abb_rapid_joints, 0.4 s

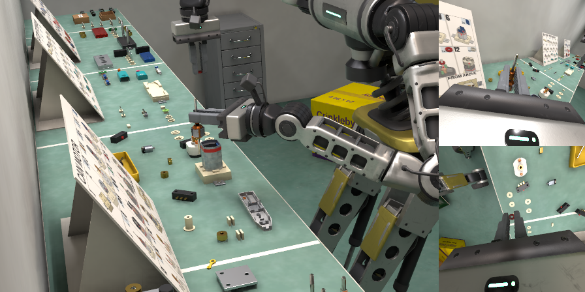R joints 113 60 -103 121 -77 91 -30, 367 -234 191, 0 0 -100, 100 -1 0, 11. L joints 5 35 -21 128 -136 26 -6, 457 82 181, 73 -68 -3, -68 -73 0, 11. Torso joints 380. Base. Camera 761 1381 642, -24 -90 -37, -96 28 -8
T_ROB_R: MoveAbsJ [113.1,60.2,-103.2,120.7,-76.6,90.5,-30.1], vmax, fine, tool0;
T_ROB_R: g_MoveTo 11.3;
T_ROB_L: MoveAbsJ [4.8,35.1,-21.3,128.1,-135.7,25.6,-5.7], vmax, fine, tool0;
T_ROB_L: g_MoveTo 11.4;
Set_torso [379.6];
Set_base [0.0,0.0,0.0];

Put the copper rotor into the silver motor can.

T_ROB_R: MoveAbsJ [113.1,60.2,-103.2,120.8,-76.7,90.5,-30.1], vmax, fine, tool0;
T_ROB_R: g_MoveTo 0.5;
T_ROB_L: MoveAbsJ [-0.8,18.8,-26.1,132.2,-151.7,33.7,-7.4], vmax, fine, tool0;
T_ROB_L: g_MoveTo 0.0;
